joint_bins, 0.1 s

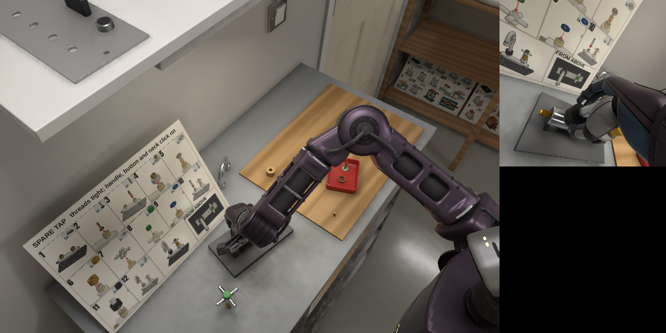R joints 117 1 -127 98 -100 71 -56, 517 27 97, 0 0 -100, 88 -47 0, 36, tips 12 15 104, 21 64 106, 4 64 105, -8 34 48, -18 34 44. Torso joints 692. Base. Camera 193 365 965, 39 -47 -79, -78 -63 -1

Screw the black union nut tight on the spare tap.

123 145 134 137 109 111 93 142 128 128 128 127 128 128 128 127 128 128 128 128 128 128 129 128 128 128 128
